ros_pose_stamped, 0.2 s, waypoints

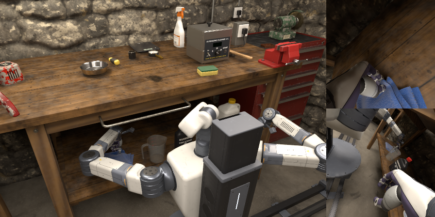R 198 -394 621, 0 -2 -100, 50 87 -1, 30, tips 15 24 125, 21 70 126, 4 69 125, -13 70 121, -28 72 109. L 671 224 450, -16 1 -99, -98 7 16, 2, tips 14 -35 125, 20 -52 126, 4 -52 125, -13 -47 122, -28 -49 109. Base. Camera -574 456 1477, 79 -35 -50, -41 -91 -2
right_pose: {position: {x: 0.1976, y: -0.3936, z: 0.6207}, orientation: {x: 0.256, y: 0.967, z: -0.008, w: 0.003}}
right_gripper: {position: 0.0302}
right_thumb: {thumb_x: 0.0150, thumb_y: 0.0243, thumb_z: 0.1245}
right_index: {index_x: 0.0208, index_y: 0.0697, index_z: 0.1258}
right_middle: {middle_x: 0.0042, middle_y: 0.0693, middle_z: 0.1255}
right_ring: {ring_x: -0.0126, ring_y: 0.0695, ring_z: 0.1213}
right_little: {little_x: -0.0280, little_y: 0.0719, little_z: 0.1093}
left_pose: {position: {x: 0.6713, y: 0.2236, z: 0.4503}, orientation: {x: 0.680, y: -0.729, z: -0.057, w: 0.057}}
left_gripper: {position: 0.0017}
left_thumb: {thumb_x: 0.0136, thumb_y: -0.0354, thumb_z: 0.1251}
left_index: {index_x: 0.0200, index_y: -0.0522, index_z: 0.1260}
left_middle: {middle_x: 0.0039, middle_y: -0.0521, middle_z: 0.1254}
left_ring: {ring_x: -0.0130, ring_y: -0.0472, ring_z: 0.1222}
left_little: {little_x: -0.0279, little_y: -0.0485, little_z: 0.1089}
base: {forward: 0.0000, left: 0.0000, turn_left: 0.000}

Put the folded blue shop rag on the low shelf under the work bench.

right_pose: {position: {x: 0.1977, y: -0.3937, z: 0.6205}, orientation: {x: 0.256, y: 0.967, z: -0.007, w: 0.003}}
right_gripper: {position: 0.0301}
right_thumb: {thumb_x: 0.0149, thumb_y: 0.0239, thumb_z: 0.1245}
right_index: {index_x: 0.0208, index_y: 0.0704, index_z: 0.1257}
right_little: {little_x: -0.0279, little_y: 0.0718, little_z: 0.1093}
left_pose: {position: {x: 0.6672, y: 0.2191, z: 0.4573}, orientation: {x: 0.673, y: -0.734, z: -0.066, w: 0.062}}
left_gripper: {position: 0.0000}
left_thumb: {thumb_x: 0.0170, thumb_y: -0.0594, thumb_z: 0.1163}
left_index: {index_x: 0.0195, index_y: -0.0376, index_z: 0.1198}
left_middle: {middle_x: 0.0048, middle_y: -0.0450, middle_z: 0.1224}
left_ring: {ring_x: -0.0129, ring_y: -0.0468, ring_z: 0.1220}
base: {forward: 0.0000, left: 0.0001, turn_left: -0.001}
